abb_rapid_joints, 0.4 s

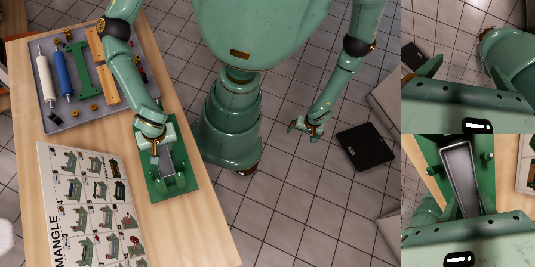R joints 47 25 -64 81 83 -104 43, 457 -152 937, 0 0 -100, 61 -80 0, 49. L joints -19 21 -21 54 32 -33 15, 75 344 621, 1 0 -100, 0 -100 0, 110. Torso joints 499. Base. Camera 721 73 1765, -39 -13 -91, -33 94 1
T_ROB_R: MoveAbsJ [46.9,25.1,-64.3,81.1,83.3,-104.3,43.4], vmax, fine, tool0;
T_ROB_R: g_MoveTo 49.5;
T_ROB_L: MoveAbsJ [-18.5,21.1,-20.6,54.1,31.5,-33.5,15.3], vmax, fine, tool0;
T_ROB_L: g_MoveTo 110.0;
Set_torso [498.5];
Set_base [0.0,0.0,0.0];

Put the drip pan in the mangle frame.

T_ROB_R: MoveAbsJ [44.9,23.0,-64.9,76.2,79.0,-99.6,39.6], vmax, fine, tool0;
T_ROB_R: g_MoveTo 43.5;
T_ROB_L: MoveAbsJ [-18.6,21.1,-20.5,54.2,31.5,-33.5,15.4], vmax, fine, tool0;
Set_base [-0.1,-0.1,0.0];
